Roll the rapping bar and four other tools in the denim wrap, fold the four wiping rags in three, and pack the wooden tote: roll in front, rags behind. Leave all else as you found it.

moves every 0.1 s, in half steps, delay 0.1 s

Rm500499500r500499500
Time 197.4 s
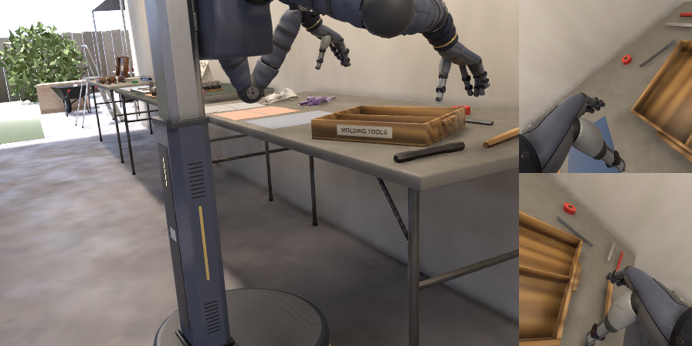C515 R618544566500600500589500546096t515488623i521606624m504606625r487607622l472604602e555494485 L557525673500600500411500454096t515512623i521394624m504394625r487393622l472396602e487539670

R498500498500498500500
R496500494500492500500t500501500i500499500
R491502491500486500500t500504501i500498501m500499500r500498500l500498501
R487504483500478500500t500515504i500491503m500494501r500496500l500497502
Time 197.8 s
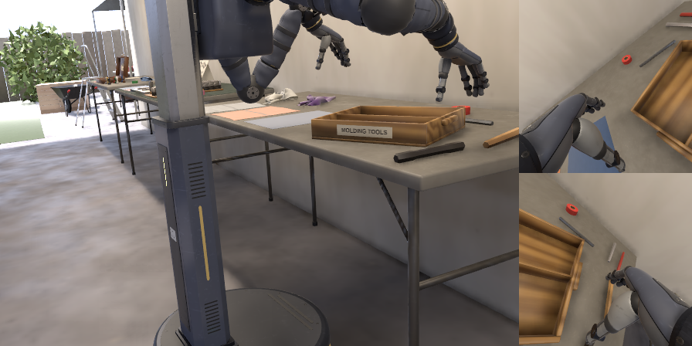C515 R617544566500600500587500550096t515489623i521605624m504605625r487606622l472604602e555493484 L557525673500600500411500454096t515512623i521394624m504394625r487393622l472396602e487539670

R482504479500470500500t500505501i500496501m500499500
R480504477500468500500t500501500i500499500m500499500r500499500l500501499
R478506478500468500500t500496499i500502499r500497500l500497501
R478506478500466500500t500506502i500497501m500497500r500495500l500496502
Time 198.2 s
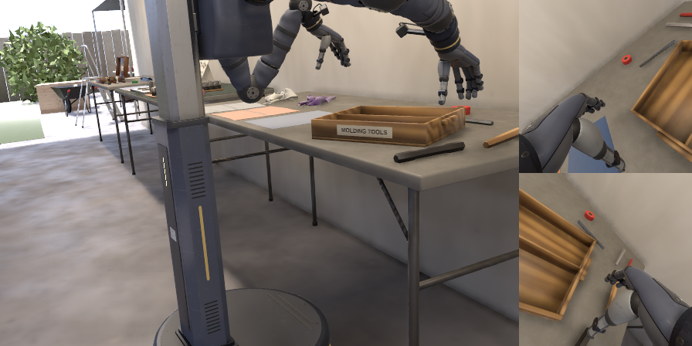C515 R614545561500600500574500567092t515495625i521600626m504603626r488602622l472601604e553483479 L557525673500600500411500454096t515512623i521394624m504394625r487393622l472396602e487539670

R480506477500466502500t500501500i500496500m500496500r500497500
R480506479500468502500t500501499i500496500m500496500r500497500l499500500
R480506479500468500500m500496500r500497500l500499500
R480506477500466500500t500501499i500497499m500495500r500496500
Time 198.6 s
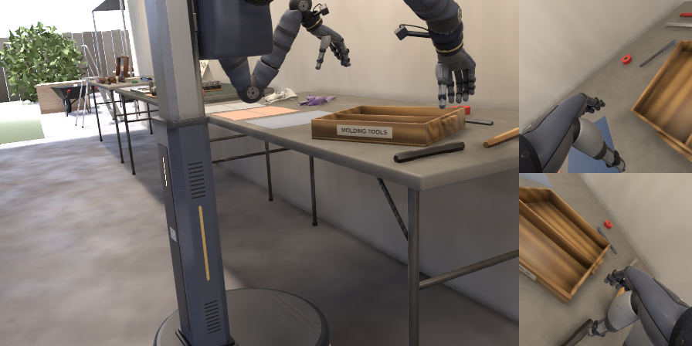C515 R609546557500600500556500583085t515497625i521596626m504599625r488597622l472595607e552472477 L557525673500600500411500454096t515512623i521394624m504394625r487393622l472396602e487539670

R480506477500466500500t500504500m500495500r500496500l500499500
R480506477500466500500t500505500i500496500m500495500r500496500
R478506478500466500500t500505500i500496500m500495500r500496500l499500500
R478506478500466500500t500502500i500497500m500499500r500495500l499499500
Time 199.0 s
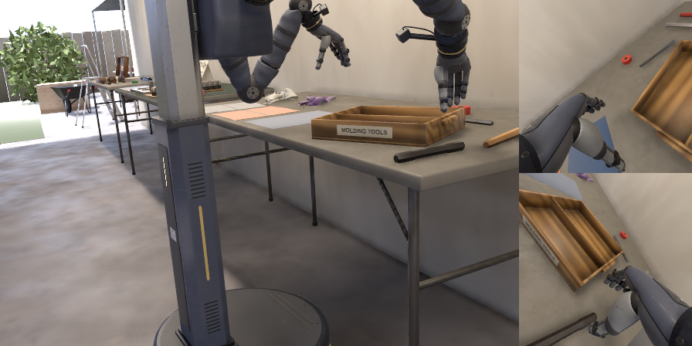C515 R605547552501600499533500594076t515501625i521592625m504593625r488592622l473590609e551466476 L557525673500600500411500454096t515512623i521394624m504394625r487393622l472396602e487539670

R478504478500466500500t500510500i500493500m500497499
R478504478500466502500t500503500i500496500m500496500r500497500
R480504479500466502500t500504500i500496500m500495500r500497500l500501499
R480504479500466500500t500502500i500498500m500499500r500495500l499500499
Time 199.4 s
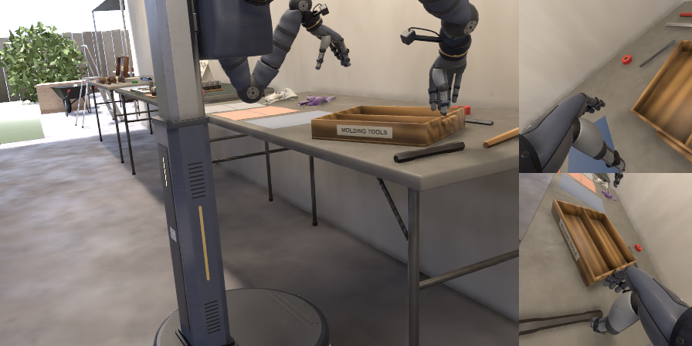C515 R601548547500600500509500600064t515508625i521586625m504588625r488588622l473586610e551462476 L557525673500600500411500454096t515512623i521394624m504394625r487393622l472396602e487539670

R480504477500468500500t500511499i500493500m500498500l499499499
R480506477500468500500t500502500i500497500m500496500r500497500l499502499
R480506479500466500500t500503500i500497500m500495500r500497500l499503498
R480508479500466500500i500498500m500495500r500496500l499503498
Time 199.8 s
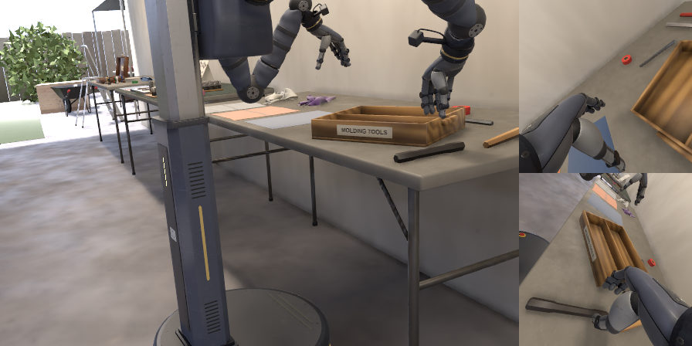C515 R597550542501600500485500599055t515513624i521581625m504585625r488583622l473582611e550462476 L557525673500600500411500454096t515512623i521394624m504394625r487393622l472396602e487539670

R480506479500468502500t500503500i500497500m500495500r500496500l499498498
R482506479500470502500i500498500m500499500r500497500
R485504483500476500500t500511499i500494500m500498500r500498500
R489502487498484500500t500504500i500497500l500502499
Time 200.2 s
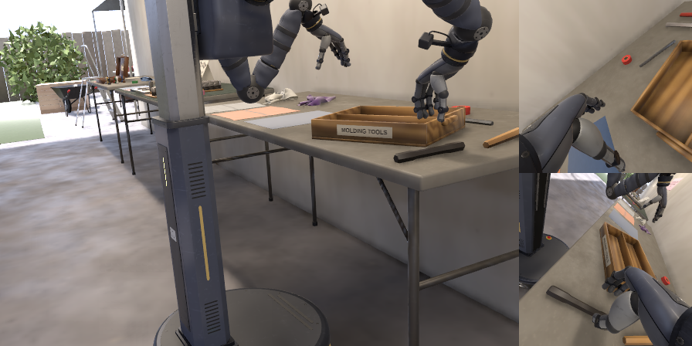C515 R593551538500600501462499593049t515515624i521578625m504580625r488579622l473580610e551464476 L557525673500600500411500454096t515512623i521394624m504394625r487393622l472396602e487539670

R493500492498490500500t501513498i500492499m500494499l501500500
Rt500495500i500502500m500498500l500499500
Rl500499500
Rt499492501
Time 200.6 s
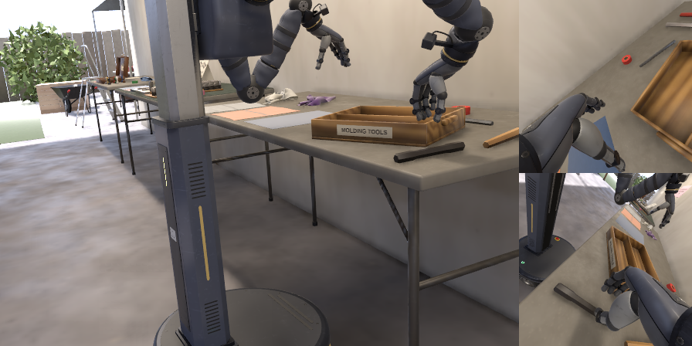C515 R592551536500600500457500590039t516522624i521574625m504577625r488578622l473580609e551464476 L557525673500600500411500454096t515512623i521394624m504394625r487393622l472396602e487539670

hold
R500506500
R498516500r500499500
R498532500500502500500
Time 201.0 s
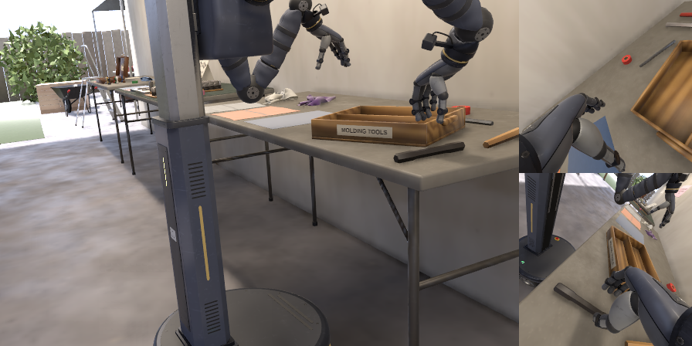C515 R592552537500600500457500590046t515516624i521577625m504577625r488578622l473580609e551465476 L557525673500600500411500454096t515512623i521394624m504394625r487393622l472396602e487539670

R498548500t500501500i500499500m500499500l500499500
R500560500500502500500
R500566500500502500500
R500556502500502500500
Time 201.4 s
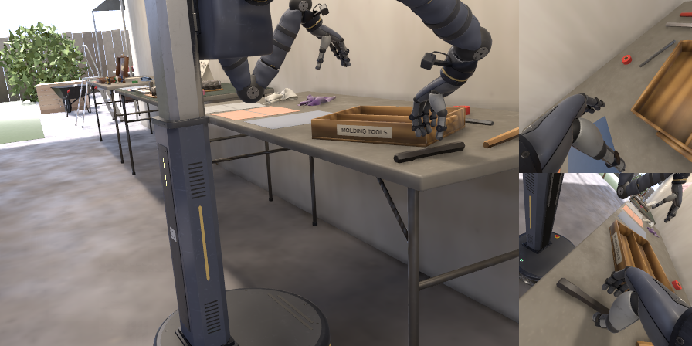C515 R592563537500600500458500591045t515517624i521576625m504577625r488577622l473579609e551472477 L557525673500600500411500454096t515512623i521394624m504394625r487393622l472396602e487539670

R500538502500502500500
R500518502
hold
hold
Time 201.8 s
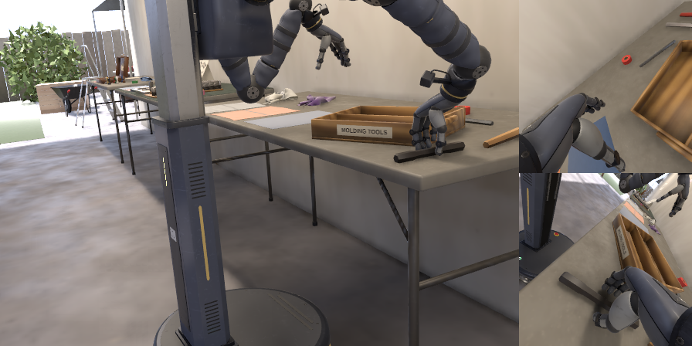C515 R592570537500600500459500591044t515517624i521576625m504576625r488577622l473579609e551480478 L557525673500600500411500454096t515512623i521394624m504394625r487393622l472396602e487539670

hold
R500500500
hold
R500502500
R500504500
R500506500
R502506500
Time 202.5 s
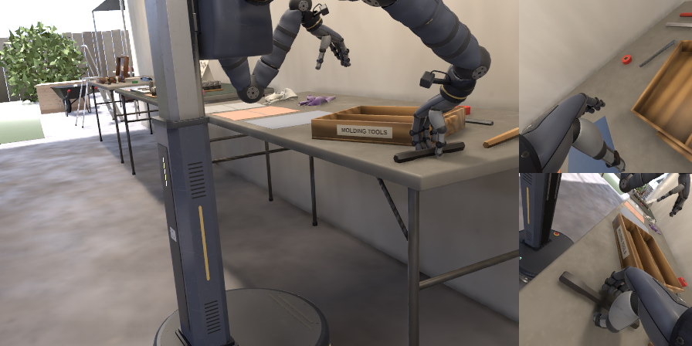C515 R592570537500600500459500591044t515517624i521576625m504576625r488577622l473579609e551481478 L557525673500600500411500454096t515512623i521394624m504394625r487393622l472396602e487539670

R502508502
R502508502
R502506502
R500500500
